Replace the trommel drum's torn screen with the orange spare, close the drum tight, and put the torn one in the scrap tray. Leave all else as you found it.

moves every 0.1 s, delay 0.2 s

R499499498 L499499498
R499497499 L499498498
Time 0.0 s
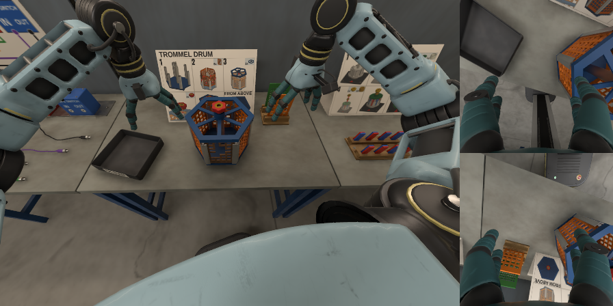C557 R545576339500600500405500467112t519434631i519566631m481566631r481434631e603553302 L445579334500600500594500533112t519566631i519434631m481434631r481566631e405547273

R499492499e499494501 L499493499e501494500
R500485499e499486501 L499485499e501486501
R500477498e500477500 L500477499e501477501
R500471498e499473501 L500471498e501472501
R499466498e497471503 L500466498e501469501
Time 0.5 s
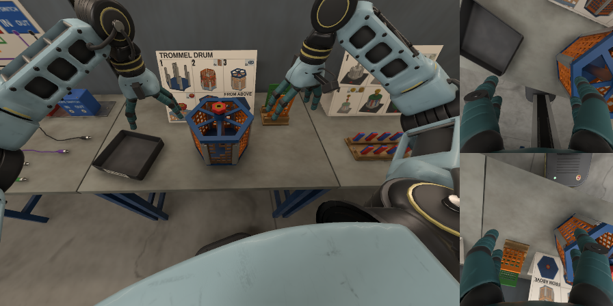C557 R545575339500600500405500467112t519434631i519566631m481566631r481434631e603553302 L445578334500600500594500533112t519566631i519434631m481434631r481566631e405547273

R499466498e497471503 L499466498e501469501
R499468499e498471502 L499468498e501470501
R499471499e499472501 L499471498e500471500
R500472499e499472501 L499472499e500472500
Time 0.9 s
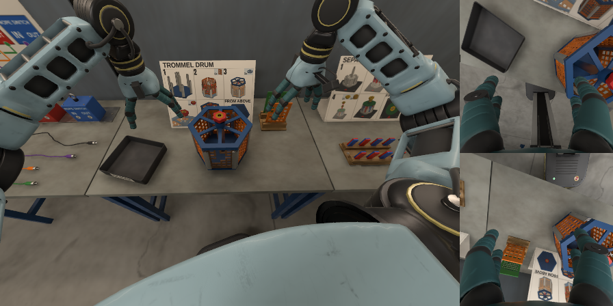C557 R545575339500600500405500467112t519434631i519566631m481566631r481434631e603553302 L445577334500600500594500533112t519566631i519434631m481434631r481566631e405546273

R500470498e499472501 L499471499e501472501
R500472498e499474501 L499473499e501474501
R499473498e499475501 L500474498e501475501
R499474498e499475501 L500474498e500474500
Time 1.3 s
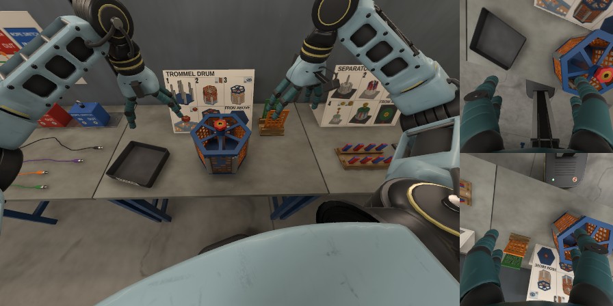C557 R545574339500600500405500467112t519434631i519566631m481566631r481434631e603553302 L445577334500600500594500533112t519566631i519434631m481434631r481566631e405546273

R499476499e500474500 L500476498e500474500
R499481499e501477499 L499481498e500478500
L499489498
R499495498
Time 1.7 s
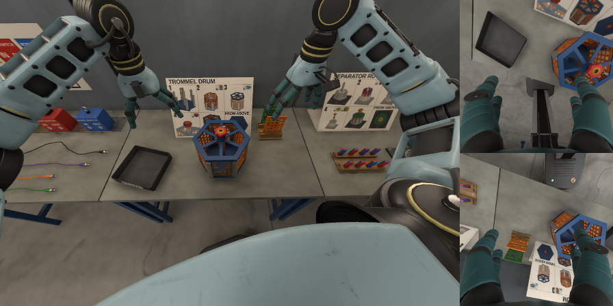C557 R545575339500600500405500467112t519434631i519566631m481566631r481434631e603553302 L445578334500600500594500533112t519566631i519434631m481434631r481566631e405546273

hold
hold
hold
hold
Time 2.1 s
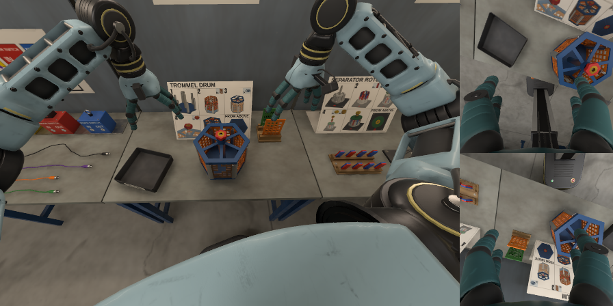C557 R545576339500600500405500467112t519434631i519566631m481566631r481434631e603553302 L445579334500600500594500533112t519566631i519434631m481434631r481566631e405547273

B502500500
B511500500
B523500500
B533500501
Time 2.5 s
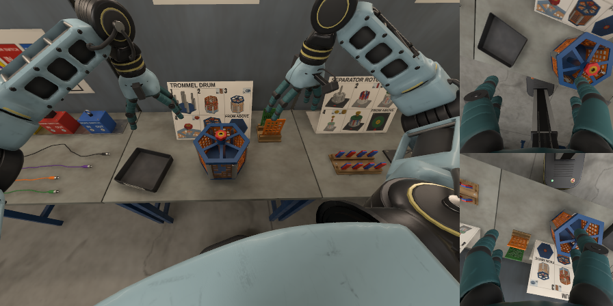C557 R545575339500600500405500467112t519434631i519566631m481566631r481434631e603553302 L445578334500600500594500533112t519566631i519434631m481434631r481566631e405546273

B536500501
B533500501
B522500500
hold
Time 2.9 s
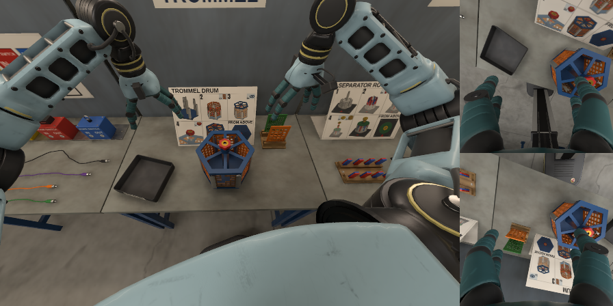C557 R544576339500600500405500467112t519434631i519566631m481566631r481434631e604553299 L445579334500600499594500533112t519566631i519434631m481434631r481566631e406546271

hold
hold
hold
R497502505 L497503505
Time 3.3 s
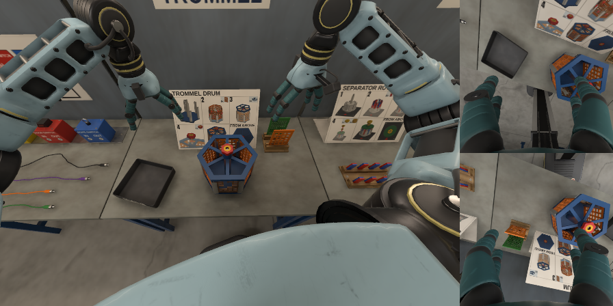C557 R545575338500600500405500467112t519434631i519566631m481566631r481434631e604553301 L445578333500600500594500533112t519566631i519434631m481434631r481566631e404546273

hold
hold
hold
hold
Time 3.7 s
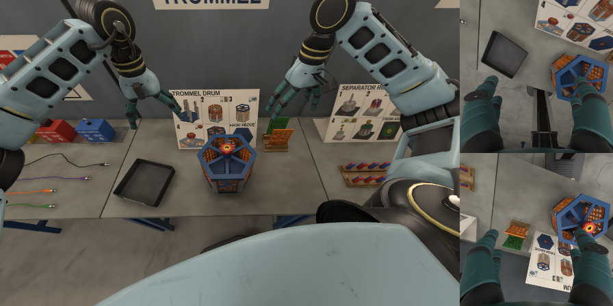C557 R545576339500600500405500467112t519434631i519566631m481566631r481434631e603553301 L445579334500600499594500533112t519566631i519434631m481434631r481566631e405546272

hold
hold
hold
R496501499500504500500t500508500i500492500m500492500r500508500
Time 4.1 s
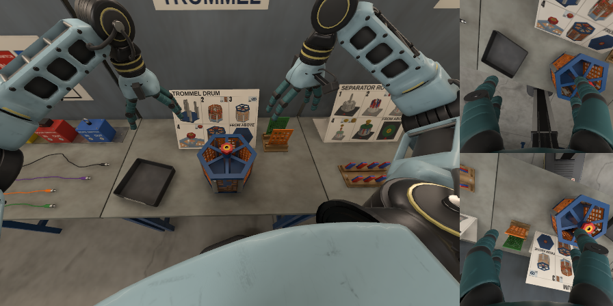C557 R545576339500600500405500467112t519434631i519566631m481566631r481434631e603553302 L445578334500600500594500533112t519566631i519434631m481434631r481566631e405546273

R494502498500508500500t500512500i500488500m500488500r500512500
R490504496500514500500t500511500e498497503
R488506496500518500500t500511499i500489499m500489499r500511499
R485506496500521500500t500510500i500490500m500490500r500510500
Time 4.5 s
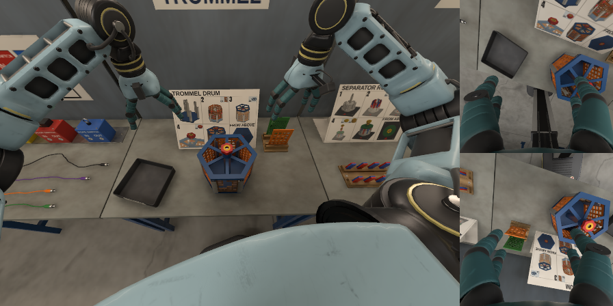C557 R543576339500600500404500473098t519443631i519558632m481558632r481442632e603553302 L445578334500600500594500533112t519566631i519434631m481434631r481566631e405546273

R484507496500522500500t500507501i500490501m500490501r500510501e493499507
R484508496500522500500t500504500i500496500m500496500r500504500e493497507
R485508496501522500500t500507500i500490500m500490500r500510500e495497505
R485508496501521500500t500517499i500476498m500476498r500524498
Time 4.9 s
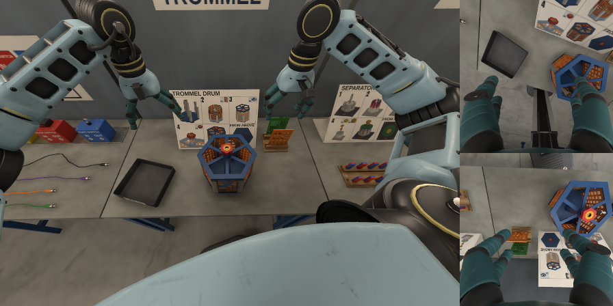C557 R538579338500600500400500498077t519454632i519547632m481547632r481453632e601553304 L445579334500600500594500533112t519566631i519434631m481434631r481566631e405547273

R485508496500521500500t500504500i500494500m500494500r500506500
R484509496500522501500t500494500i500506500m500506500r500494500
R484509496500522501500
R485509496500522500500
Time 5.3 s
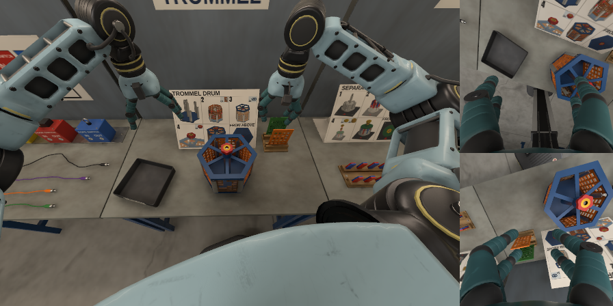C557 R533582338500600500403500524053t519464631i519533631m481533631r481467631e599552306 L445578334500600500594500533112t519566631i519434631m481434631r481566631e405546273

R485509496500521500500
R484509497500522500500
R484509497501522501500
R484508497501522500500
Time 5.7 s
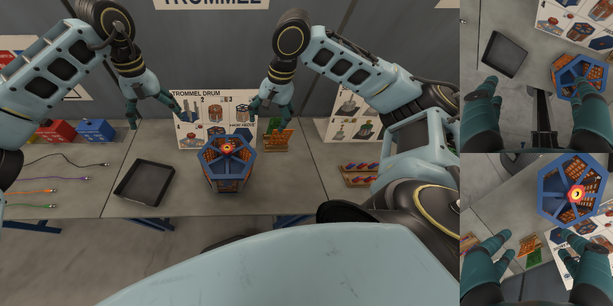C557 R528586337500600500413500549074t519454631i519545632m481545632r481455632e596553308 L445578334500600500594500533112t519566631i519434631m481434631r481566631e405546273

R485508497500521500500
R485508497500521500500
R486509497500522501500
R486509496501522501500
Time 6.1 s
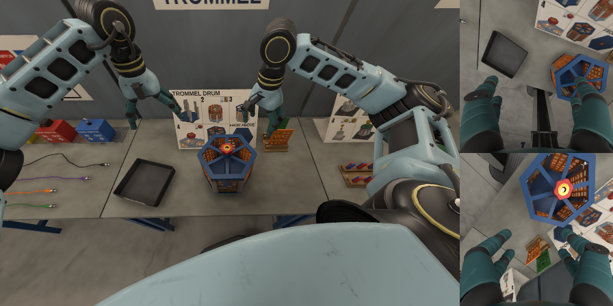C557 R523589337501600500429500571075t519454631i519545632m481545632r481455632e592555311 L445578334500600500594500533112t519566631i519434631m481434631r481566631e405546273

R486508496500522500500
R485508496500521500500
R484508496500521500500
R484508496501522500500e489501506
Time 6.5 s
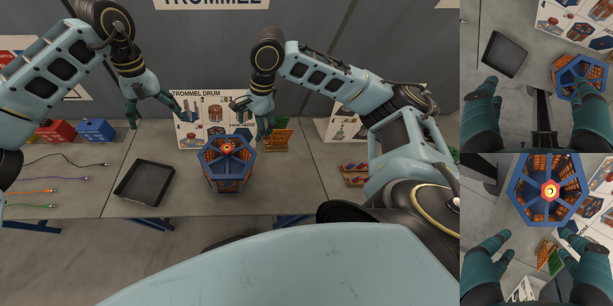C557 R519592336500600500448500585075t519454631i519545632m481545632r481455632e589557312 L445578334500600500594500533112t519566631i519434631m481434631r481566631e405546273

R484507495501521500500
R487506496500518500500
R491505496500514501500
R495503498
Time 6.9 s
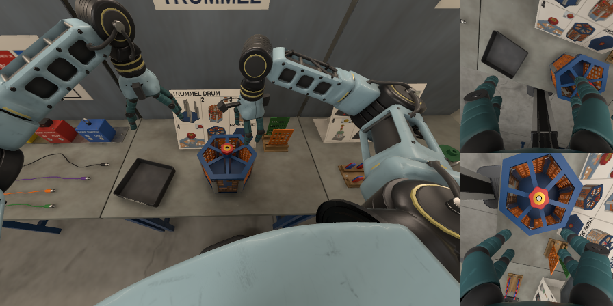C557 R513595335501600500475500597075t519454631i519545632m481545632r481455632e585558315 L445579334500600500594500533112t519566631i519434631m481434631r481566631e405546273

hold
hold
R500499498500500500500
hold
hold
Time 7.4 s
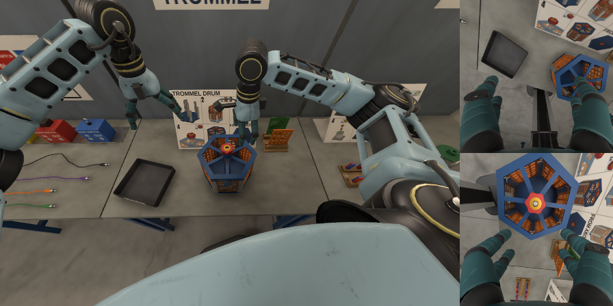C557 R511596335500600500484500599075t519454631i519545632m481545632r481455632e583558315 L445579334500600500594500533112t519566631i519434631m481434631r481566631e405546273

hold
hold
hold
R500499498
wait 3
R498500498500504500500
R496501498500508500500
R493503498500514500500
R492504498500518500500
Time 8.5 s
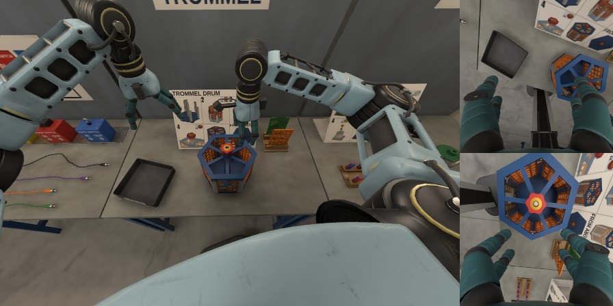C557 R511596334500600500487500599075t519454631i519545632m481545632r481455632e583558315 L445579334500600500594500533112t519566631i519434631m481434631r481566631e405546273

R491505497500520500500
R491505496501521500500
R491505496501521500500
R491504497500522500500
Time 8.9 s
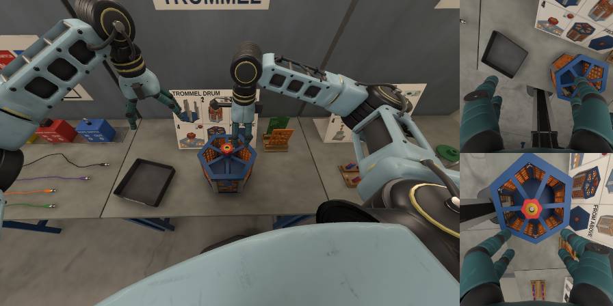C557 R508598334500600500508500600075t519454631i519545632m481545632r481455632e581559316 L445579334500600500594500533112t519566631i519434631m481434631r481566631e405546273

R491505498500522500500
R491505498500522500500
R491505499500521500500
R491504498500521500500
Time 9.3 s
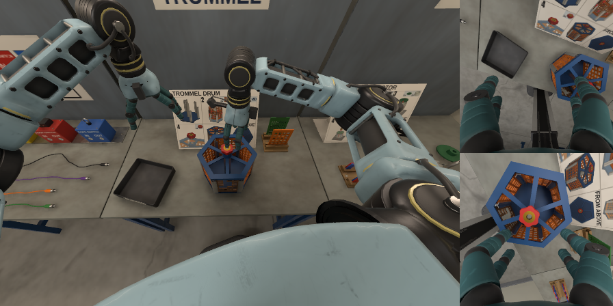C557 R505600333501600500534500594075t519454631i519545632m481545632r481455632e578561317 L445579334500600500594500533112t519566631i519434631m481434631r481566631e405546273

R492504498501521500500
R492504497501521500500
R492504497500521500500e494501502
R491504497500521500500e491500503
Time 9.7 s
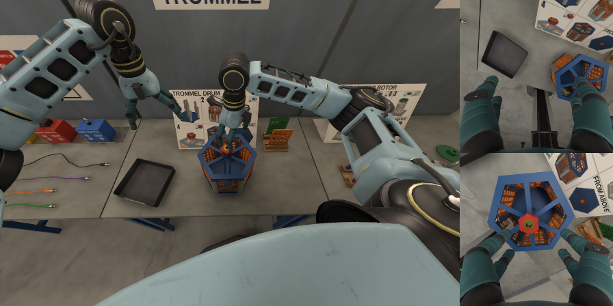C557 R502602333501600500557500582075t519454631i519545632m481545632r481455632e575562318 L445579334500600500594500533112t519566631i519434631m481434631r481566631e405546273

R491504497500522500500
R491504497501521500500
R493504497501518501500
R494503498500513501500
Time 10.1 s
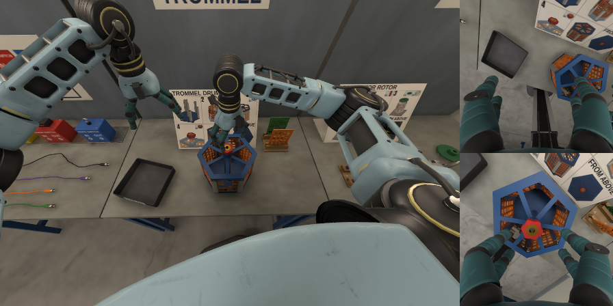C557 R499603332501600499577500564075t519454631i519545632m481545632r481455632e573562319 L445578334500600500594500533112t519566631i519434631m481434631r481566631e405546273

R497502498500508500500
hold
hold
hold
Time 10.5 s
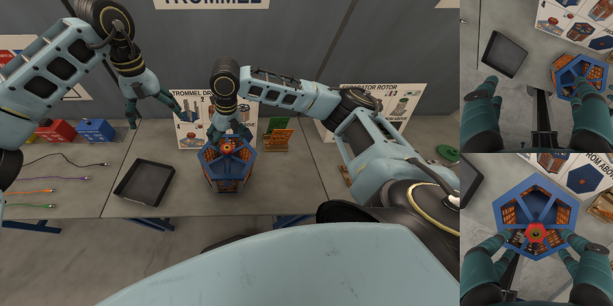C557 R497604332501600500586500552075t519454631i519545632m481545632r481455632e571563319 L445578334500600500594500533112t519566631i519434631m481434631r481566631e405546273

R500502499t500505500i500496500m500496500r500504500
R501505498t500511500i500490500m500490500r500510500
R501510498t500511500i500490500m500490500r500510500
R500513498t500510499i500489499m500489499r500511499
R500516498t500504499i500495499m500495499r500505499
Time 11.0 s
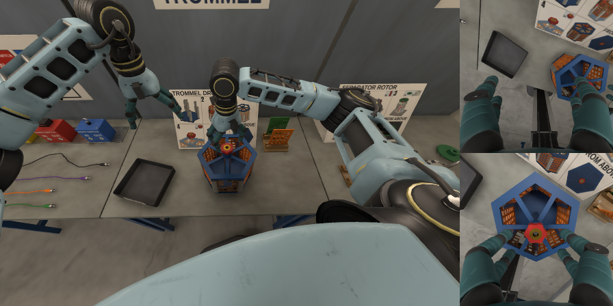C557 R497605332501600500586499551068t519458631i519542632m481542632r481458632e571564319 L445578334500600500594500533112t519566631i519434631m481434631r481566631e405546273

R499516498t500513497i500481496m500481496r500519496
R500516498t500504500i500494499m500494499r500506499
R500516498t500512498i500481496m500481496r500519496
R500513498t500495502i500506502m500506502r500494502
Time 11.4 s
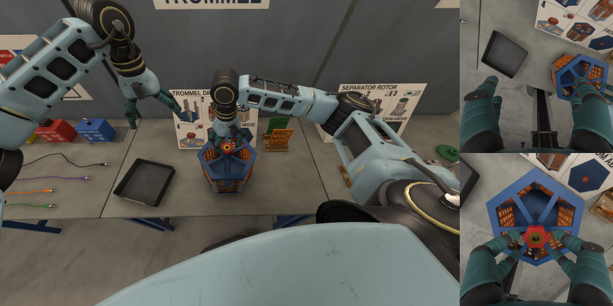C557 R497610332501600500586499551046t519469630i519531631m481531631r481469631e571566318 L445578334500600500594500533112t519566631i519434631m481434631r481566631e405546273

R500511498t500495501
Ri500512502m500512502r500488502
Ri500506501m500506501r500494501
hold
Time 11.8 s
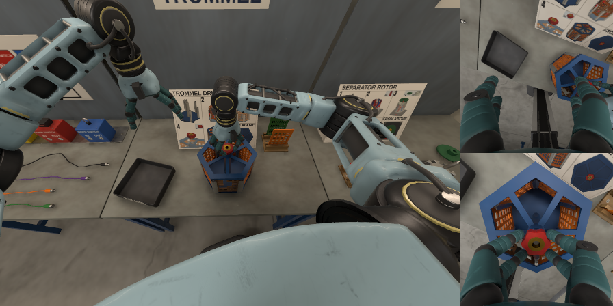C557 R497615332501600500586499551037t519472631i519525631m481525631r481475631e572568318 L445578334500600500594500533112t519566631i519434631m481434631r481566631e405546273

hold
Rt500506500i500494500m500494500r500506500
Rt500512500i500488500m500488500r500512500
Rt500512500i500487500m500488500r500512500
Rt500503499i500494498m500494498r500506498
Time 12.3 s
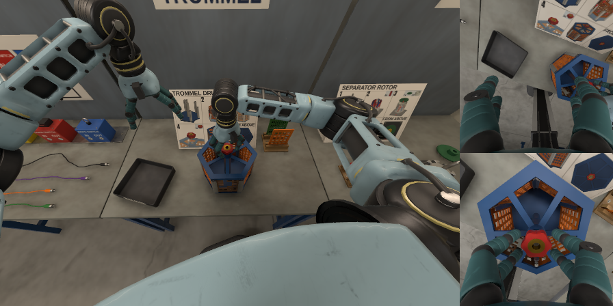C557 R497616332501600500586499551046t519469631i519531631m481531631r481469631e572568318 L445578334500600500594500533112t519566631i519434631m481434631r481566631e405546273

Rt500509497i500485495m500485495r500515495
Rt500514495i500478491m500478491r500522491
Rt500514495m500480492
hold
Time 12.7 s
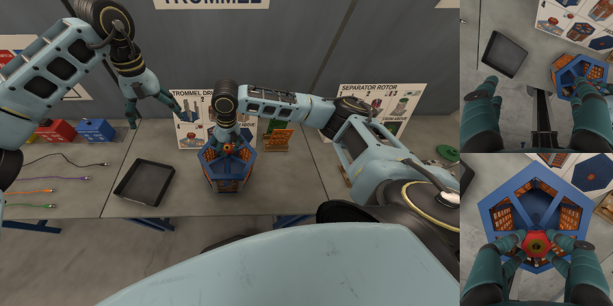C557 R497616332501600500586499551024t519480630i519520630m481519630r481481630e572568318 L445578334500600500594500533112t519566631i519434631m481434631r481566631e405546273

Rr500519492
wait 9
R500499499500498500500
R500498499500496500500
R500498499500494500500
R500499499500494501500
R500499499500494501500
R500499499500494500500
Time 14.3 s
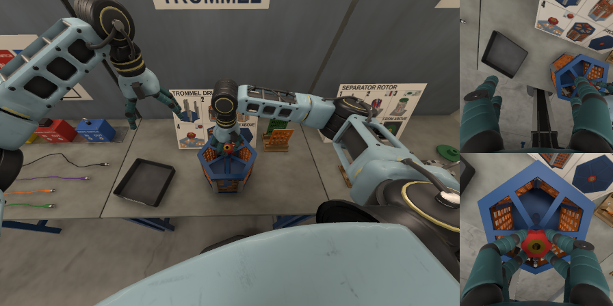C557 R497616332501600500584499555022t519481630i519519630m481518630r481482630e572568318 L445578334500600500594500533112t519566631i519434631m481434631r481566631e405546273

R500499499500494500500
R500499499500494500500
hold
hold
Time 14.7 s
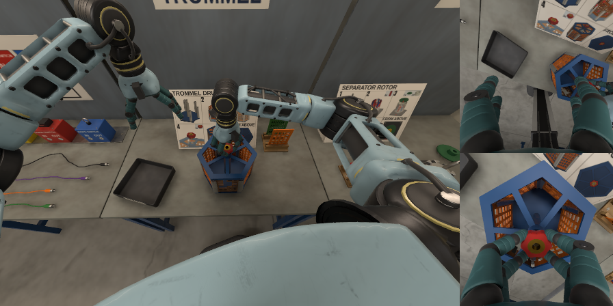C557 R497616332501600500580500561022t519481630i519519630m481518630r481482630e572568318 L445578334500600500594500533112t519566631i519434631m481434631r481566631e405546273

R500499499500499500500
hold
hold
R500499499501490500500
R500499499501479500500
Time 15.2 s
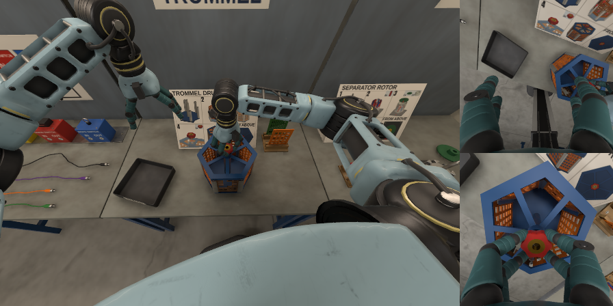C557 R497616332501600499577500563022t519481630i519519630m481518630r481482630e572568318 L445578334500600500594500533112t519566631i519434631m481434631r481566631e405546273

R500499499500465500500e501495501
R500498499500455500500
R500498499500448500500t500513496i500478491m500480492r500521491
R499498498500445500500t500515494i500475489m500478490r500524489
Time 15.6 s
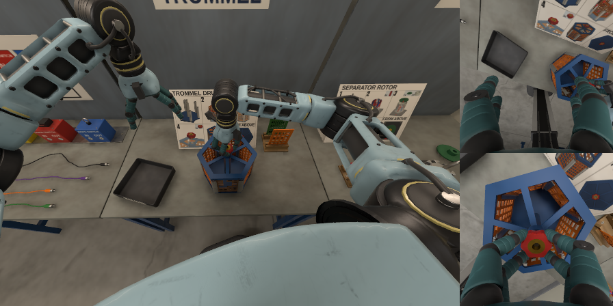C557 R497616332501600500562499578022t519481630i519519630m481518630r481482630e572567318 L445578334500600500594500533112t519566631i519434631m481434631r481566631e405546273

R499498498500444500500t499517493i500472487m500475488r500527487
R499498498500444500500t499518493i500471486m500473487r500528486e500492502
R499498498500444500500
R499498498500444500500t500517493
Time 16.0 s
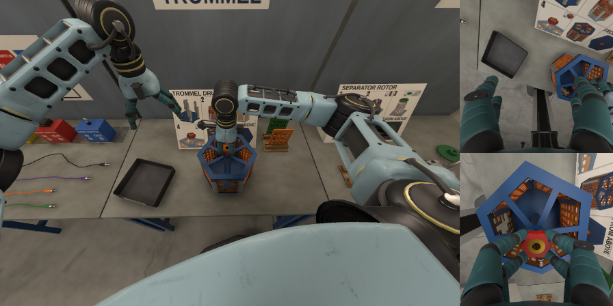C557 R497616332501600500511499599022t519481630i519519630m481518630r481482630e572566318 L445578334500600500594500533112t519566631i519434631m481434631r481566631e405546273

R499498498499444500500
R499498498499444500500
R499498498500445500500
R499498497500445500500
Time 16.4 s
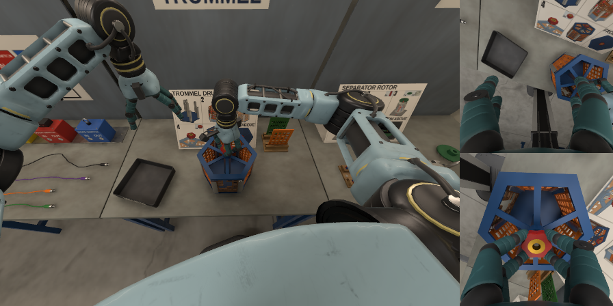C557 R497616332500600501439499579021t519482630i519519630m481518630r481482630e572564318 L445578334500600500594500533112t519566631i519434631m481434631r481566631e405546272

R499498497500444500500e497493502
R499498497500444500500
R499497497500444500500
R499497497500444500500
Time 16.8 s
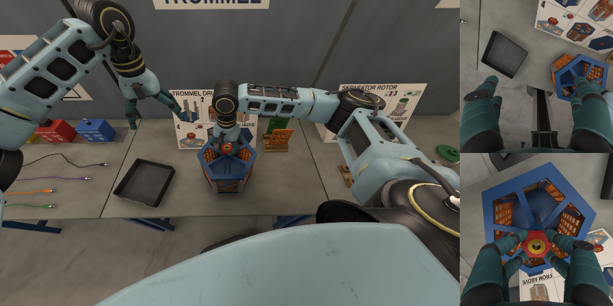C557 R496616331500600501403499524021t519481630i519519630m481518630r481482630e572563318 L445578334500600500594500533112t519566631i519434631m481434631r481566631e405546272

R500497497500444499500
R500498497500444499500
R500498497500445500500
R500498497500445500500
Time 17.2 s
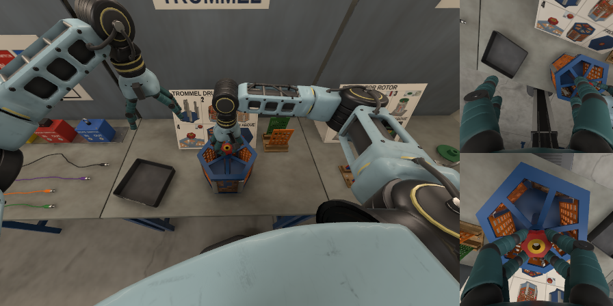C557 R496616331499600500406499465021t519481630i519519630m481518630r481482630e573561318 L445578334500600500594500533112t519566631i519434631m481434631r481566631e405546272

R500498497500445500500e499495501
R500498498500444499500
R500498498500444500500
R500498498500444500500
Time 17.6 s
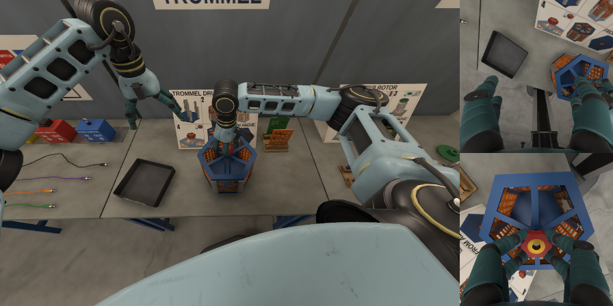C557 R497616331499600500456499410021t519481630i519519630m481518630r481482630e573561319 L445579334500600500594500533112t519566631i519434631m481434631r481566631e405546272

R501498498501444500500
R501498498501444500500
R501498498501444500500e500494501
R501497499500446500500
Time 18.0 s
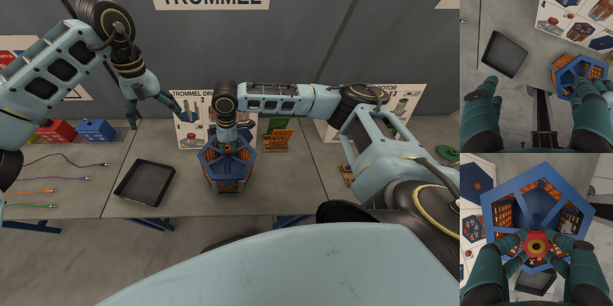C557 R497616331500600499523499403021t519481630i519519630m481518630r481482630e572560319 L445579334500600500594500533112t519566631i519434631m481434631r481566631e405547273

R501497499500454500500
R501497499500465500500
R501497499500479500500
hold
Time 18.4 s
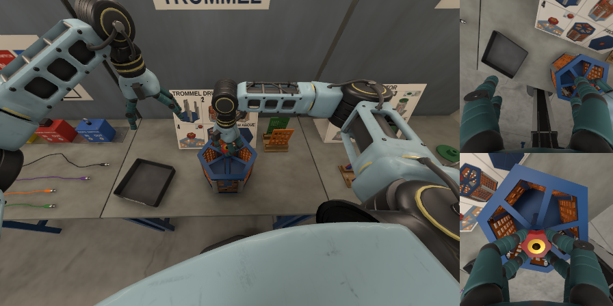C557 R497616331500600499577499436021t519481630i519519630m481518630r481482630e573558319 L445579334500600500594500533112t519566631i519434631m481434631r481566631e405546273

hold
hold
hold
Rt499509497i501485494m501486495r501515494
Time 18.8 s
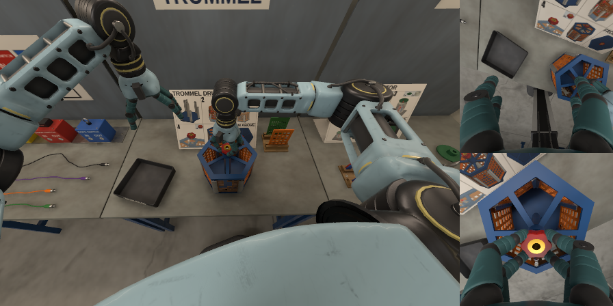C557 R497616331500600499588499452022t519481630i519519630m481518630r481482630e573558319 L445579334500600500594500533112t519566631i519434631m481434631r481566631e405546273

Rt500501500i500501500m500501500r500501500
Rt500498500i500502500m500502500r500498500
R501498499501500500500t500496500i500504500m500504500r500496500
Rt500491500i500509500m500510500r500490500
Rt500489500i500510500m500511500r500488500
Rt500493500i500507500m500508500r500491500
Rt500497500r500496500
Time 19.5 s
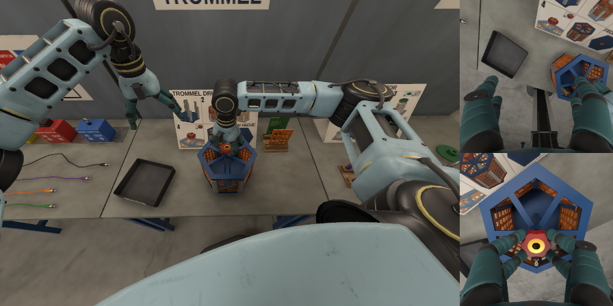C557 R497616331500600500587500452031t519477630i519524631m481522630r481478630e573558320 L445579334500600500594500533112t519566631i519434631m481434631r481566631e405546273

Rt500500501
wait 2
R500499499
R500499499500506500500
R500499499500516500500
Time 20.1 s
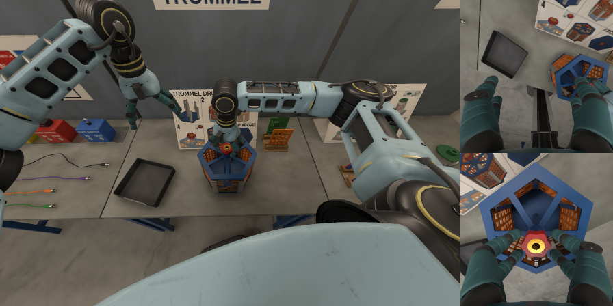C557 R497616331500600500587500452044t519470631i519530631m481530631r481469631e573558320 L445579334500600500594500533112t519566631i519434631m481434631r481566631e405546273

R500499499500530500500m500500501
R500499499500544500500
R500500499500555500500e500501500
R499500499500560500500
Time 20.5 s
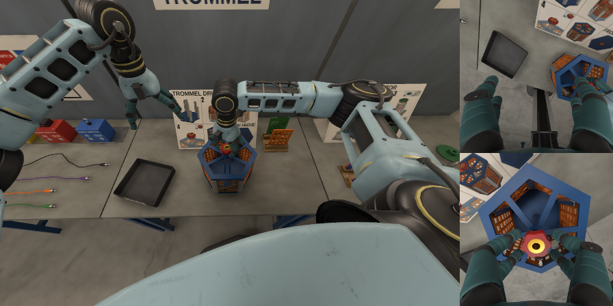C557 R497616331500600500578500438044t519470631i519530631m481530631r481469631e573558320 L445579334500600500594500533112t519566631i519434631m481434631r481566631e405546273

R499499499500561500500
R499499499500561500500
R500499499500561500500
R500499498500561500500
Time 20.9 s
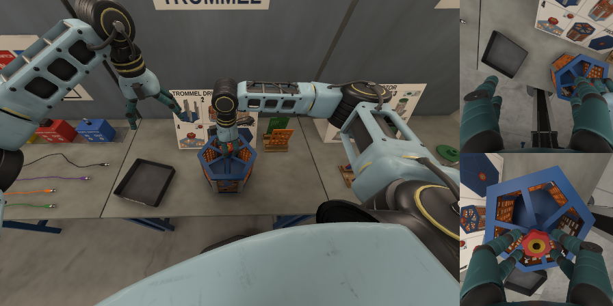C557 R497616331500600499521500402044t519470631i519530631m481530631r481469631e572559319 L445579334500600500594500533112t519566631i519434631m481434631r481566631e405546273

R501500498500561500500e499502500
R501500498500562500500
R500500499500562500500
R500500499500562500500
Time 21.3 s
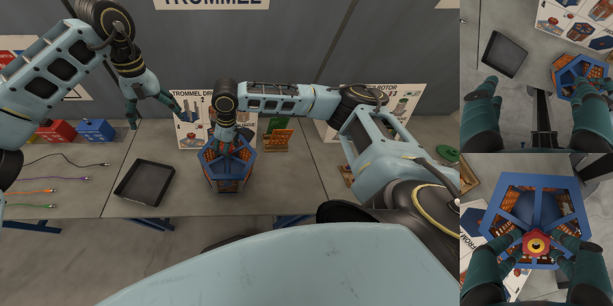C557 R496615331499600500449500414044t519470631i519530631m481530631r481469631e572561319 L445579334500600500594500533112t519566631i519434631m481434631r481566631e405546273

R500500499500561500500
R500500499500561500500e499502500
R500499499500561500500
R500499498500561500500
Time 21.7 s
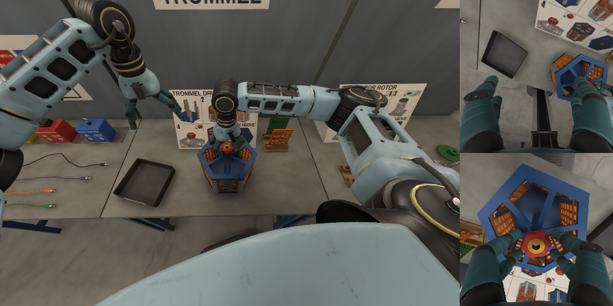C557 R496616331500600500404500472044t519470631i519530631m481530631r481469631e572562319 L445578334500600500594500533112t519566631i519434631m481434631r481566631e405546273

R500499498500561500500
R500500498500561500500
R500500498500562500500e500504499
R500500499500562500500
